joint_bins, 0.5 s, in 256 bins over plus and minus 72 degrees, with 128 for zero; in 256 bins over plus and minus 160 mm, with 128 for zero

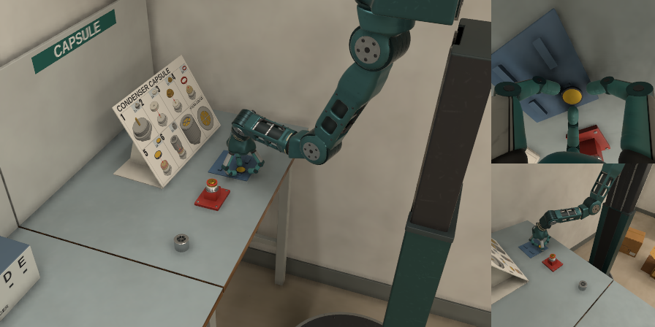R joints 17 15 75 -28 -60 -133, 488 -169 10, 0 0 -100, -57 82 0, 45, tips 0 -31 137, 27 16 137, -27 15 137. Torso joints 811. Base. Camera -87 1129 1056, 32 -75 -58, -92 -40 0

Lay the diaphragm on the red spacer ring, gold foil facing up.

128 128 128 128 128 128 48 128 134 128 121 124 128 134 124 128 128 128 128 128
